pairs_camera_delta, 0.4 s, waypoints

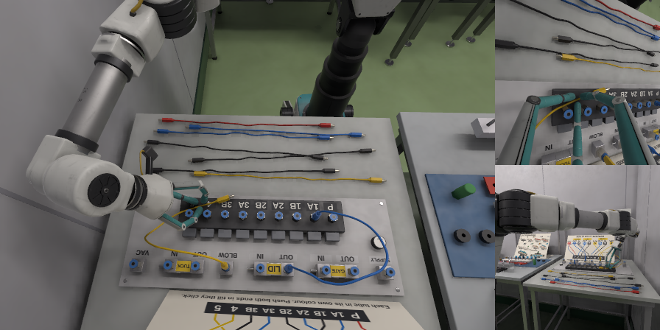R -117 93 637, 37 22 90, 84 33 -43, 12, tips 0 -12 200, 10 6 199, -11 6 199. Base. Camera 654, -1 -43 -90

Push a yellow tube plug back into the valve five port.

position x=+4 y=-10 z=+3 rotation rx=-0.4 ry=+2.4 rz=-0.3 grip=+1 thumb thumb_x=+0 thumb_y=-1 thumb_z=+0 index index_x=+0 index_y=+0 index_z=+0 middle middle_x=+0 middle_y=+0 middle_z=+0 | base forward=+0 left=+0 turn_left=+0.0
